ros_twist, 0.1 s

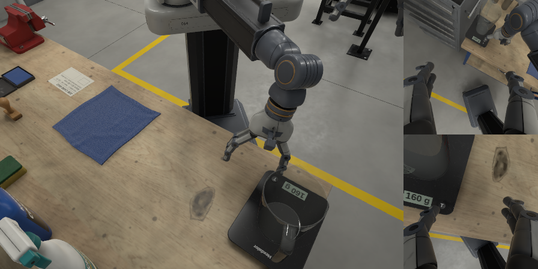R 717 -66 79, 15 -26 -95, -41 -90 18, 117, tips 0 -68 146, 12 66 147, -12 67 147. L 569 200 329, 45 -30 -84, -34 -93 15, 126, tips 0 75 145, 12 -74 147, -12 -74 147. Camera 1034 -234 615, -62 8 -78, 16 99 -3

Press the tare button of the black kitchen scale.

right_twist: {linear: {x: -0.004, y: -0.009, z: -0.058}, angular: {x: 0.00, y: 0.00, z: 0.00}}
right_gripper: {position: 0.118}
right_thumb: {thumb_x: 0.000, thumb_y: 0.000, thumb_z: 0.000}
right_index: {index_x: 0.000, index_y: 0.000, index_z: 0.000}
right_middle: {middle_x: 0.000, middle_y: 0.000, middle_z: 0.000}
left_twist: {linear: {x: 0.000, y: 0.000, z: 0.000}, angular: {x: 0.00, y: 0.00, z: 0.00}}
left_gripper: {position: 0.126}
left_thumb: {thumb_x: 0.000, thumb_y: 0.000, thumb_z: 0.000}
left_index: {index_x: 0.000, index_y: 0.000, index_z: 0.000}
left_middle: {middle_x: 0.000, middle_y: 0.000, middle_z: 0.000}
